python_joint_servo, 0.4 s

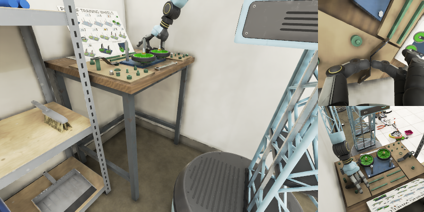R joints 59 55 31 100 -22 9 -44, 739 -399 829, 48 3 -87, 82 33 47, 1, tips 0 -15 158, 30 94 176, 0 9 160, -30 95 176. Torso joints 524. Base. Camera 149 586 1012, 40 -78 -49, -88 -48 3
arm.servo_j([1.029, 0.965, 0.534, 1.740, -0.385, 0.162, -0.760])
arm.gripper.move(0.001)
arm.move_thumb(0.000, -0.015, 0.158)
arm.move_index(0.030, 0.094, 0.176)
arm.move_middle(0.000, 0.009, 0.160)
arm.move_ring(-0.030, 0.095, 0.176)
torso.move(0.524)
base.move(0.000, 0.000, 0.000)

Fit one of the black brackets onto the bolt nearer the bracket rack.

arm.servo_j([0.990, 0.949, 0.495, 1.716, -0.380, 0.237, -0.739])
arm.gripper.move(0.005)
arm.move_thumb(0.000, -0.017, 0.158)
arm.move_index(0.030, 0.096, 0.175)
arm.move_middle(0.000, 0.011, 0.159)
arm.move_ring(-0.030, 0.097, 0.175)
